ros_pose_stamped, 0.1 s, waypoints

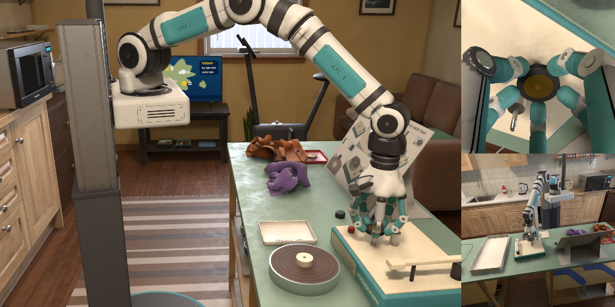R 508 -497 106, 0 0 -100, 54 84 0, 40, tips 0 -27 146, 26 -8 146, 16 23 146, -17 23 146, -26 -8 146. Base. Camera -49 -1200 573, 27 90 -33, 96 -28 1
pose: {position: {x: 0.5077, y: -0.4973, z: 0.1061}, orientation: {x: -0.284, y: -0.959, z: -0.001, w: 0.001}}
gripper: {position: 0.0402}
thumb: {thumb_x: 0.0000, thumb_y: -0.0272, thumb_z: 0.1462}
index: {index_x: 0.0262, index_y: -0.0084, index_z: 0.1460}
middle: {middle_x: 0.0162, middle_y: 0.0234, middle_z: 0.1464}
ring: {ring_x: -0.0169, ring_y: 0.0232, ring_z: 0.1464}
little: {little_x: -0.0263, little_y: -0.0084, little_z: 0.1462}
base: {forward: 0.0000, left: 0.0000, turn_left: 0.000}

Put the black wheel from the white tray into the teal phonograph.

pose: {position: {x: 0.5083, y: -0.4978, z: 0.1047}, orientation: {x: -0.284, y: -0.959, z: 0.001, w: 0.000}}
gripper: {position: 0.0261}
thumb: {thumb_x: 0.0000, thumb_y: -0.0251, thumb_z: 0.1448}
index: {index_x: 0.0220, index_y: -0.0077, index_z: 0.1447}
middle: {middle_x: 0.0147, middle_y: 0.0205, middle_z: 0.1448}
ring: {ring_x: -0.0141, ring_y: 0.0192, ring_z: 0.1449}
little: {little_x: -0.0226, little_y: -0.0069, little_z: 0.1448}
base: {forward: 0.0003, left: 0.0004, turn_left: 0.000}
